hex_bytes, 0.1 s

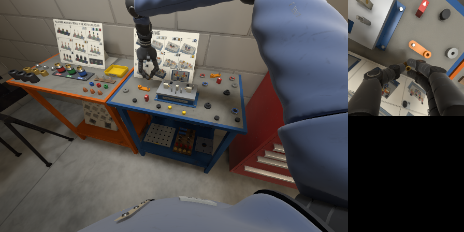R -160 459 714, -5 100 -1, -98 -5 -20, 3, tips 0 -13 176, 15 11 178, -15 14 178. Base. Camera 535, 0 77 63, 100 0 0

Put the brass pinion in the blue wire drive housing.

82F7DA7CD7FC800838FFF800800800800800800800800800800800800
